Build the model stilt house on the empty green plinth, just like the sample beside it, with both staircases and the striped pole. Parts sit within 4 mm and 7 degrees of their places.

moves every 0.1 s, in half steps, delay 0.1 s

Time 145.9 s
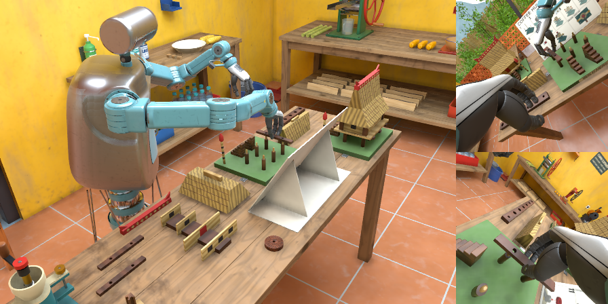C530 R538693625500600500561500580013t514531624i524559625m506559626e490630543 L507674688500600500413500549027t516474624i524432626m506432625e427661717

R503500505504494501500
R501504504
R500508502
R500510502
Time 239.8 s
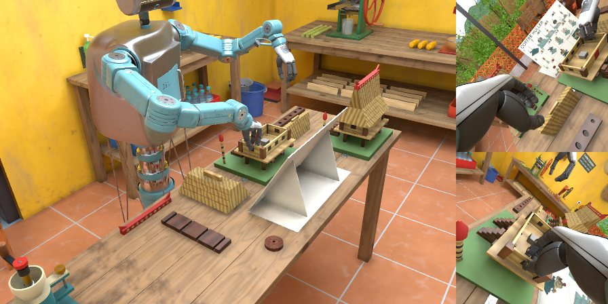C530 R515688593500600504566496575001t515538625i524553625m506555625e448620527 L555653680500600500441500581027t516474624i524432626m506432625e492638738

Rt502510497i498493497m500496498
R498502498t501503499i499498499m500499499
Rt500499500i500501500m500501500
Rt500499500i500501500m500501500
R500502500t500498500i500502500m500502500
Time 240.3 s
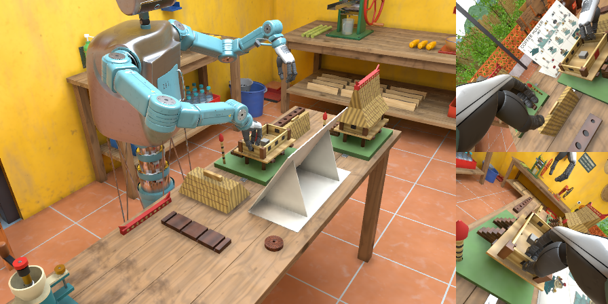C530 R515688593500600504566497575004t515536625i524555625m507556625e448620527 L555653680500600500441500581027t516474624i524432626m506432625e492638738

R500498500t500498500i500502500m500502500
R500476500t500495500i500506500m500506500
R497452495t500499500i500503500m500502500
R476444477500498500500t501495500i500507500m500506500
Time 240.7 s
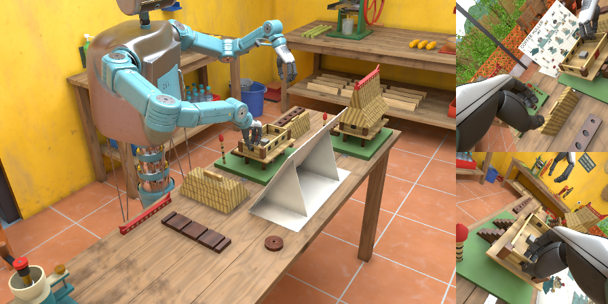C530 R514683593500600504566497575012t514533625i524559625m507561625e447618525 L555653680500600500441500581027t516474624i524432626m506432625e492638738

R453452457498498502500t501493500i500508500m500507500
R437468440498496502500
R432486435498496502500e424480456
R429502431498496500500e414484458
